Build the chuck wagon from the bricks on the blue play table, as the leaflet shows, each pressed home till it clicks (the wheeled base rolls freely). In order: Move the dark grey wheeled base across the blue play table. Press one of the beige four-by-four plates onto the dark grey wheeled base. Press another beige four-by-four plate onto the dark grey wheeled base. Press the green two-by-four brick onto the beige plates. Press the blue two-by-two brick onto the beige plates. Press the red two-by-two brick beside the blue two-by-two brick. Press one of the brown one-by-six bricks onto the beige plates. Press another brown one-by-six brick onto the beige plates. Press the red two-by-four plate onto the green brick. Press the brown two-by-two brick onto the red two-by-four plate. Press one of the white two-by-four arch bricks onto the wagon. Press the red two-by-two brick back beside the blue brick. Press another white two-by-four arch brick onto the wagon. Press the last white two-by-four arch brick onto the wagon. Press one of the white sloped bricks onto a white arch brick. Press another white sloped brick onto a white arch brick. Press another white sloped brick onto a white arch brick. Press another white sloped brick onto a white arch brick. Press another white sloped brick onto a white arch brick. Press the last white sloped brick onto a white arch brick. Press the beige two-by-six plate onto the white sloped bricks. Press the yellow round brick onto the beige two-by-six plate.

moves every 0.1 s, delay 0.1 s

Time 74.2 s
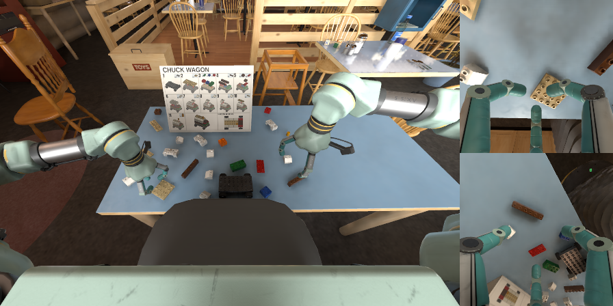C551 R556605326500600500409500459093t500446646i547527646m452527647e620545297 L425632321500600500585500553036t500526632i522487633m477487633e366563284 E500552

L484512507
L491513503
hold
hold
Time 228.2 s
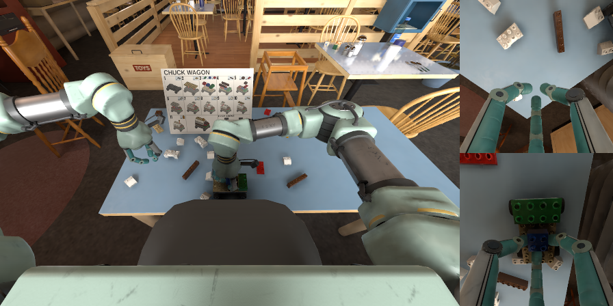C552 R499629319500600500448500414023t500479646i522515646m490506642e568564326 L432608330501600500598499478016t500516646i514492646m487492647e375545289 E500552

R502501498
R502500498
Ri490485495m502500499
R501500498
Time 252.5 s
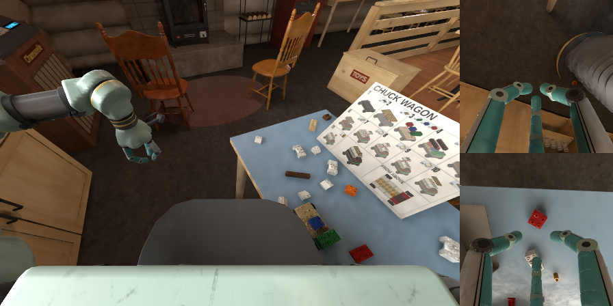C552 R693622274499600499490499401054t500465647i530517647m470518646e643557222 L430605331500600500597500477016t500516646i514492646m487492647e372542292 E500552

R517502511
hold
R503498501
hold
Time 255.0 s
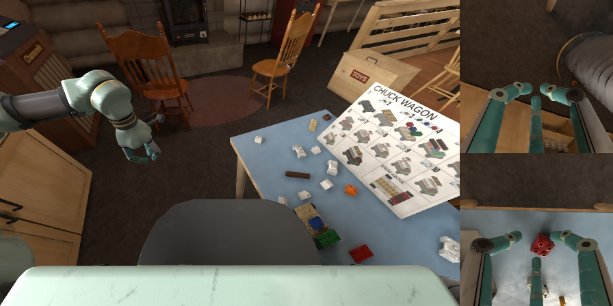C552 R699634278500600499489499401054t500465647i530517647m470518646e645554239 L430605331500600500597500477016t500516646i514492646m487492647e372542291 E500552

hold
hold
hold
hold
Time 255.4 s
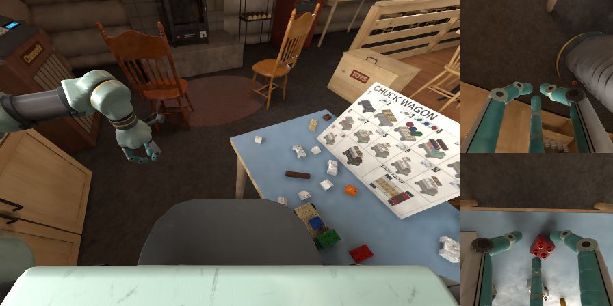C552 R699635278500600499488499401054t500465647i530517647m470518646e645554240 L430605331500600500597500477016t500516646i514492646m487492647e372542291 E500552

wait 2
R499497499t500509500i492496500m507496500
R499496499t500512500i489494500m510494500
Rt500512500i489494500m510494500
Rt500501499i498498499m502499499
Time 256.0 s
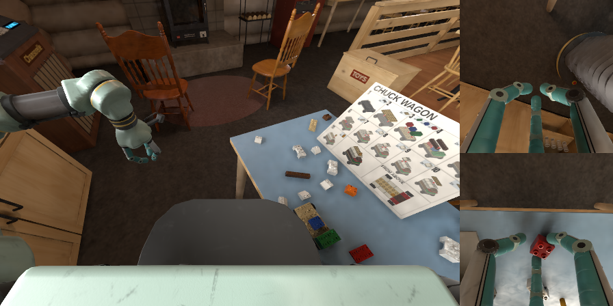C552 R699635278500600499488499401037t500474647i523513647m477514647e645554240 L430605331500600500597500477016t500516646i514492646m487492647e372542291 E500552

Rt500505497i492495495m508496496
Rt500513493i481490489m519490490
Rt500522489i471485482m528484483
Rt500517491i471487482m529486482
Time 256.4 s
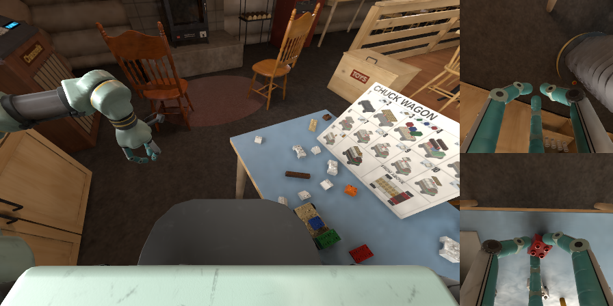C552 R699634278500600499488499401025t500484642i520507644m478509645e645554240 L430605331500600500597500477016t500516646i514492646m487492647e372542291 E500552

Rt500513493
Rm529488483
R499496499t500511494i474490485m527490485
R499490499t500508497i478492489m523492489
R499482499t500505498i480494491m520494491
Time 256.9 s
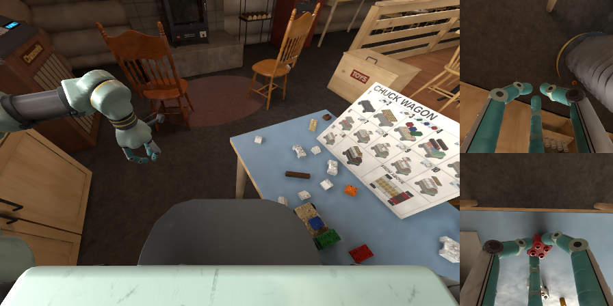C552 R699634278500600499488499401023t500485642i520507644m479508645e645553239 L430605331500600500597500477016t500516646i514492646m487492647e372542291 E500552

R498471498t500504498i482495492m518495492
R495462496t500503498i484496493m517496493
R486459488t500502499i485497494m516497494
R475462479m515498494
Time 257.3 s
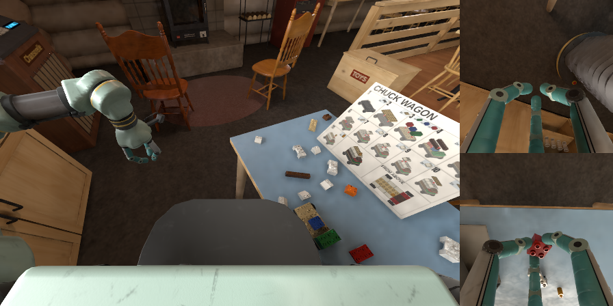C552 R701628275500600500490500401025t500484643i520507645m478508645e648556232 L432606326500600500597500478016t500516646i514492646m487492647e375544285 E500552

R464469469t500502500i486498495m514498495
R457476463500500499500
R453481462
R451485463t500501499
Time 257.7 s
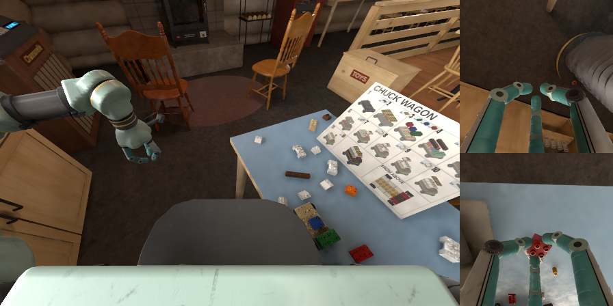C552 R688617269501600500489500401025t500484643i521507645m478509645e643557218 L430605331500600500597500477016t500516646i514492646m487492647e372542291 E500552

R450487463i487499495m513498495
R449489463
R449491462e477504450
R449493462
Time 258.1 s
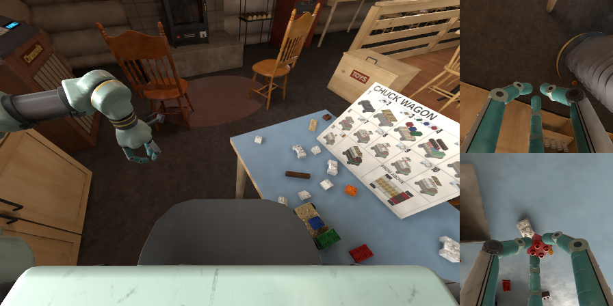C552 R673613258502600500489500401025t500483643i521507645m478509645e637559200 L430605331500600500597500477016t500516646i514492646m487492647e372542292 E500552

R449496463
R450498464e472507457
R452499467501499501500
R455498470t500501500
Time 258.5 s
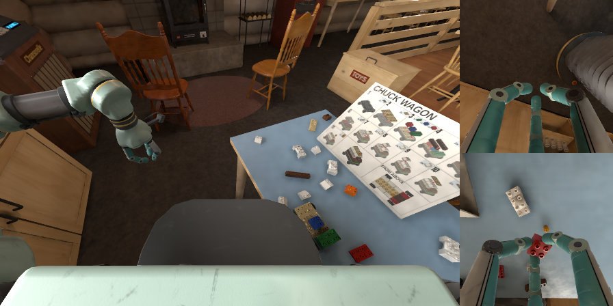C552 R657612247501600500489500401025t500483643i521507645m478509645e629560185 L430605331500600500597500477016t500516646i514492646m487492647e372542292 E500552

R462498475
R470497481
R481498488
hold
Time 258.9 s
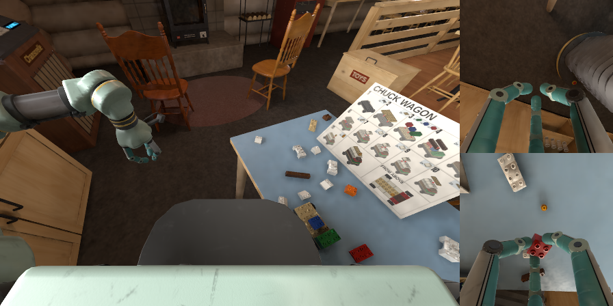C552 R646612240501600501489501401025t500483643i521507645m478509645e621562175 L430605332500600500597500477016t500516646i514492646m487492647e373542292 E500552

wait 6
R500499499
hold
hold
R500499500m513499495
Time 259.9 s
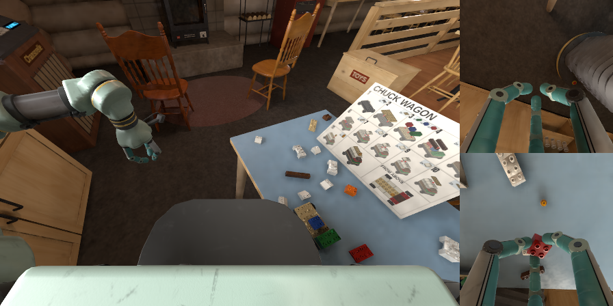C552 R644612239501600501489501401025t500483643i521507645m478509645e619562173 L430605332500600500597500477016t500516646i514492646m487492647e373542292 E500552

R500499501 B500500499
R500499503 B500501497
R500499505500499500500 B500501495
R500499506 B501501494
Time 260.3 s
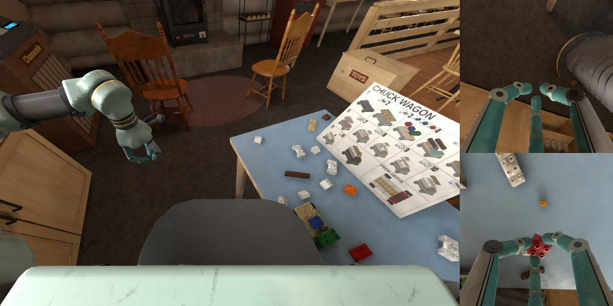C552 R644612239501600501489501401025t500483643i521507645m478509645e619562174 L431605332500600500597500476016t500516646i514492646m487492647e372542292 E500552

R501499508500498500500i486500495e507503509 B501502492
R501499510500497500500 B500502490
R501498513 B500502489
R501499514500497500500i487499495m513498495 B501503488
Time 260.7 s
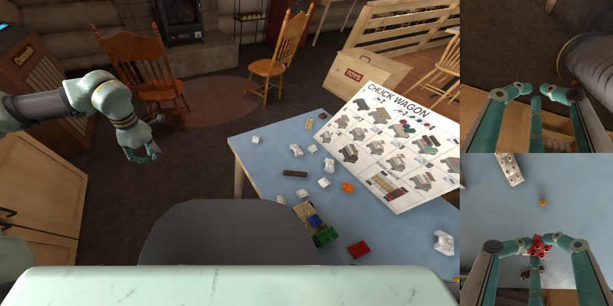C552 R648614239500600500493500400025t500484643i520508645m478510645e625564172 L433607326500600500597499477016t500516646i514492646m487492647e375544286 E500552

R501499516500497500500 B501503487
R500499518500496500500 B501503485
R501498520500496500500 B501504484
R501499521500495500500 B501504482
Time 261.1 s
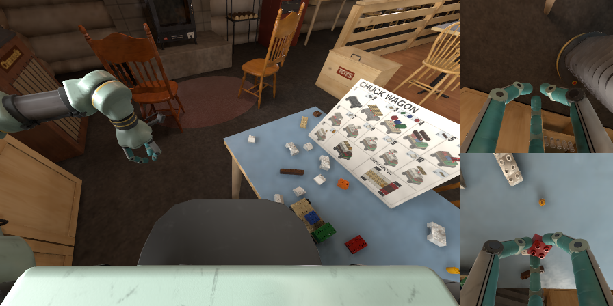C552 R648614244500600500496500400025t500484643i520508645m478510645e629564177 L433607327500600500597500477016t500516646i514492646m487492647e375544286 E500552

R500498523500495499500e514502521 B501504481
R500499524501495499500 B501504480
R500499525501494500500 B501504480
R499499526500494500500 B501505479
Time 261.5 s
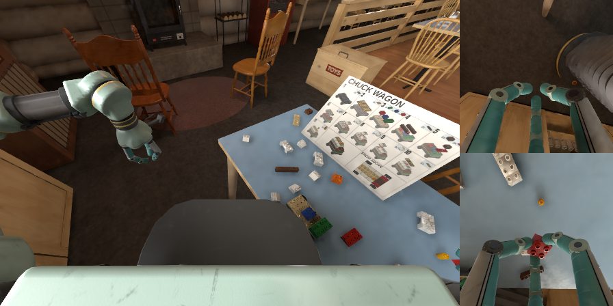C552 R648615251501600500501500400025t500484643i520508645m478510645e633564183 L433607327500600500597500477016t500516646i514492646m487492647e375544286 E500552

R498498528500494500500 B502505478
R498498529500494500500 B502505477
R498498530500494500500e515499529 B502505476
R498499530500493500500 B501505475
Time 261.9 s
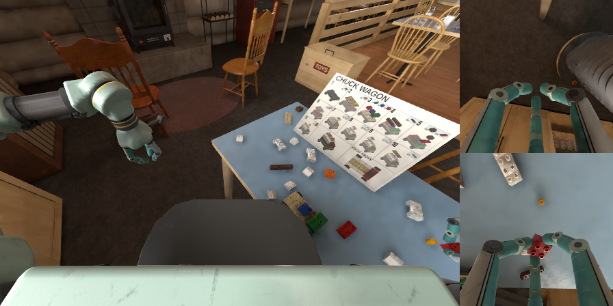C552 R648615260501600500508500400025t500484643i520508645m478510645e638563191 L433607327500600500597500477016t500516646i514492646m487492647e375544286 E500552

R496499530501493500500 B501505475
R495498531501493500500 B501506475
R495498531501493500500 B502506475
R494498532500493500500i487498495 B502505475
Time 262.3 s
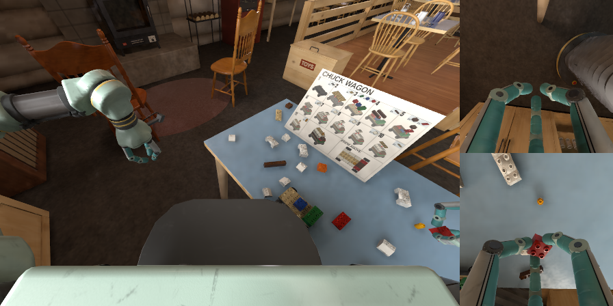C552 R647614269500600501515501401025t500484643i520508645m478510645e641562200 L433606327500600500597500477016t500516646i514492646m487492647e375544286 E500552

R494498532500493500500e510496533 B502505475
R494499532500494500500 B501506475
R493498531501494500500 B501506475
R491498530501493499500 B502505475
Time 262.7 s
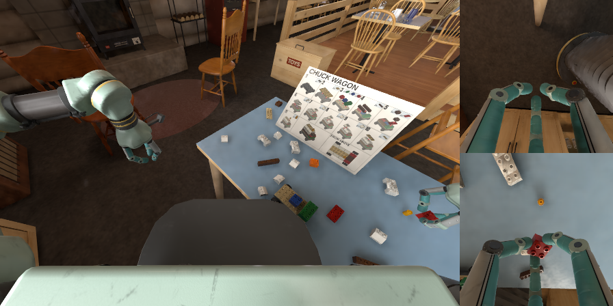C551 R642612284500600500522500403025t500484643i520508645m478510645e641558214 L429604331500600500597500477016t500516646i514492646m487492647e371542290 E500552

R491498530501493500500 B502505475
R491499530500493500500 B501505476
R491498529500494500500 B501505477
R491498527500494500500 B502505477
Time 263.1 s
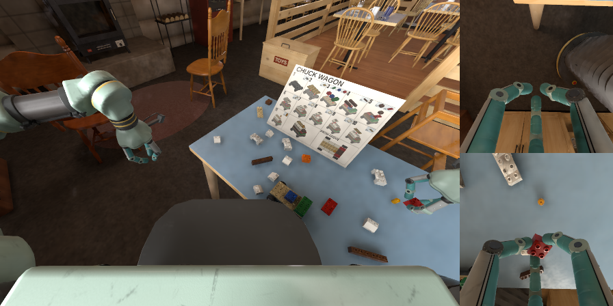C551 R640612294500600501529501404025t500484643i520508645m478510645e643556223 L429604331500600500597500477016t500516646i514492646m487492647e371542290 E500552

R491498526500494500500 B502505478
R490499526500494500500 B501505479
R490498524501494500500 B501504480
R490498522501495500500 B501504481
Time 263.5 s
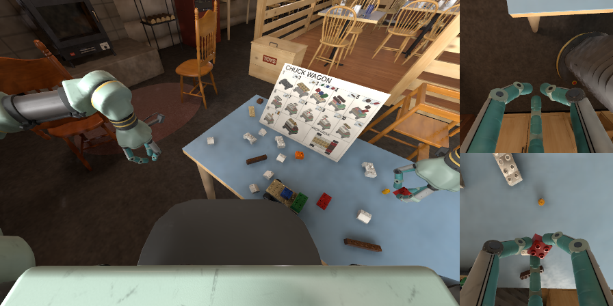C551 R637612303500600500536500407025t500484643i520508645m478510645e644552233 L429604331500600500597500477016t500516646i514492646m487492647e371542290 E500552

R491498521501495500500 B501504482
R491499520500495500500 B501504483
R491498518500496500500m513498496 B501503485
R492498517500496500500 B501503486
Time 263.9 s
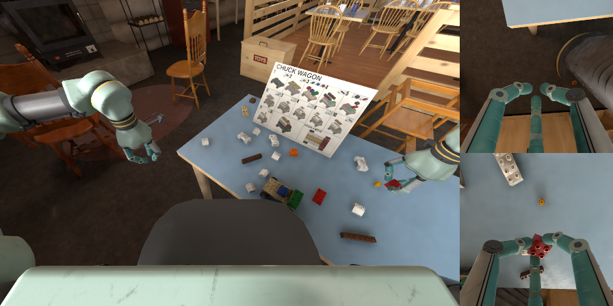C552 R635614309500600501541501409025t500484643i520508645m478510645e645552239 L430606330500600500597500477016t500516646i514492646m487492647e372544290 E500552

R492498515 B501503487
R493499513500497500500 B501502489
R494498511500497499500 B500502490
R495499509 B500502492
